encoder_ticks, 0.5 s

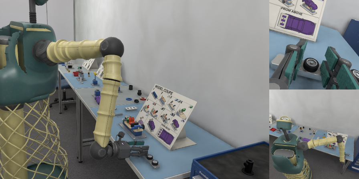R joints 138 70 -67 96 -65 96 15, 253 -954 895, 95 -27 -16, -27 -96 0, 38. Torso joints 757. Base. Camera -467 -1650 1472, 65 71 -26, 74 -67 6
3613,2850,1290,3140,1312,3141,2217,38,757,0,0,2048

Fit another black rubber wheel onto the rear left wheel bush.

3614,2855,1300,3132,1313,3129,2215,38,757,0,0,2048
